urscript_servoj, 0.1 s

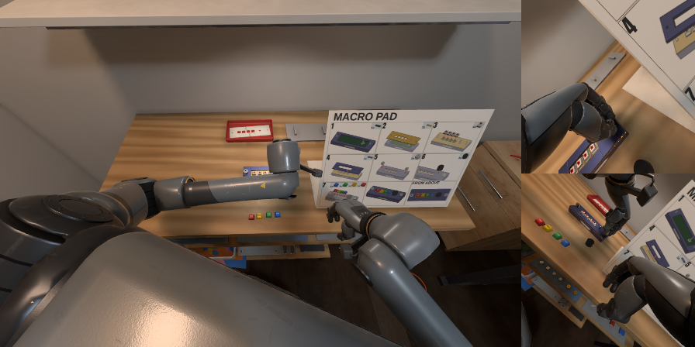R joints -5 45 -42 143 13 -75 28, 370 -101 53, -5 -3 -100, 85 52 -5, 31, tips 17 23 123, 26 71 125, 6 71 125, -13 40 67. L joints 23 37 -54 117 5 -85 72, 512 81 42, 0 0 -100, -99 -11 0, 7, tips 16 -34 124, 24 -58 125, 6 -58 125, -13 -40 59. Torso joints 633. Head 22 56. Camera 116 26 596, 52 21 -83, 37 -93 0
servoj([-0.0899, 0.7793, -0.7287, 2.5032, 0.2235, -1.3028, 0.4973]) # right
rq_move(172) # right
set_thumb([0.017, 0.023, 0.123]) # right
set_index([0.026, 0.071, 0.125]) # right
set_middle([0.006, 0.071, 0.125]) # right
set_ring([-0.013, 0.040, 0.067]) # right
servoj([0.4091, 0.6375, -0.9396, 2.0492, 0.0929, -1.4900, 1.2480]) # left
rq_move(237) # left
set_thumb([0.016, -0.034, 0.124]) # left
set_index([0.024, -0.058, 0.125]) # left
set_middle([0.006, -0.058, 0.125]) # left
set_ring([-0.013, -0.040, 0.059]) # left
set_torso([0.633])
set_head([0.3824, 0.9779])

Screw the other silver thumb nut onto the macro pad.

servoj([-0.0879, 0.7779, -0.7297, 2.5020, 0.2236, -1.3044, 0.4976]) # right
set_thumb([0.017, 0.023, 0.124]) # right
set_index([0.026, 0.070, 0.125]) # right
set_middle([0.006, 0.070, 0.125]) # right
set_ring([-0.013, 0.040, 0.066]) # right
servoj([0.4060, 0.6620, -0.9357, 2.0574, 0.1157, -1.4467, 1.2070]) # left
rq_move(255) # left
set_thumb([0.017, -0.042, 0.122]) # left
set_index([0.024, -0.054, 0.124]) # left
set_middle([0.006, -0.055, 0.123]) # left
set_ring([-0.013, -0.041, 0.057]) # left
